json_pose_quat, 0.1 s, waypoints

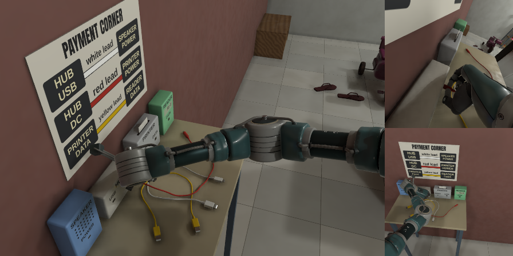R 700 -100 30, 31 3 -95, 9 -100 0, 0, tips 19 35 106, 19 55 108, 6 46 62, -10 43 55, -22 42 50. Base. Camera 286 395 702, 34 -72 -61, -90 -43 0
{"arm": {"position": [0.700, -0.100, 0.030], "rotation": [0.007, -0.987, -0.043, -0.156], "gripper": 0.000, "thumb": [0.019, 0.035, 0.106], "index": [0.019, 0.055, 0.108], "middle": [0.006, 0.046, 0.062], "ring": [-0.010, 0.043, 0.055], "little": [-0.022, 0.042, 0.050]}, "base": [0.000, 0.000, 0.000]}

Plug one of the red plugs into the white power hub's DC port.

{"arm": {"position": [0.699, -0.100, 0.030], "rotation": [0.006, -0.987, -0.039, -0.156], "ring": [-0.010, 0.044, 0.055]}}
